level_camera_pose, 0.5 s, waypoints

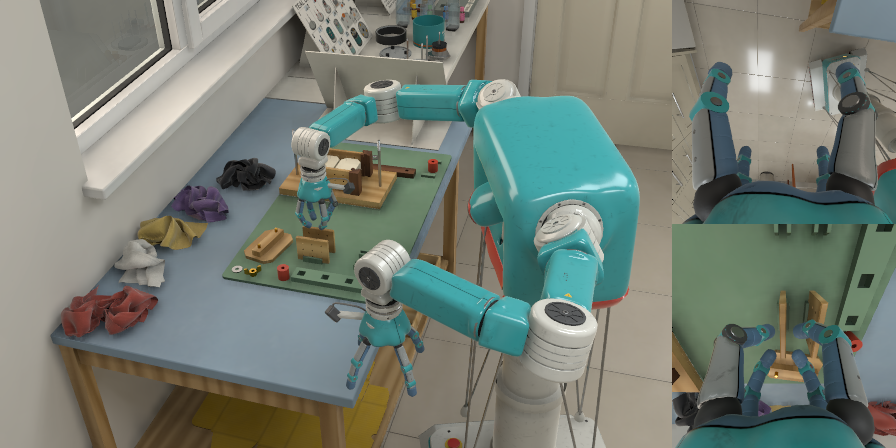R -111 1124 1648, 0 100 0, -90 0 -44, 32, tips 0 -23 123, 23 0 123, 0 22 123, -22 0 123. L 28 1007 1024, 0 100 0, -54 0 84, 126, tips 0 73 123, 73 0 123, 0 -73 123, -73 0 123. Base. Camera 1224, -3 57 82, 100 6 0
R472781662500600500410500456032t500500500i500500500m500500500r500500500 L507752506500600500446500584126t500500500i500500500m500500500r500500500 B500500500

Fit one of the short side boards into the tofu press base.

R472787662
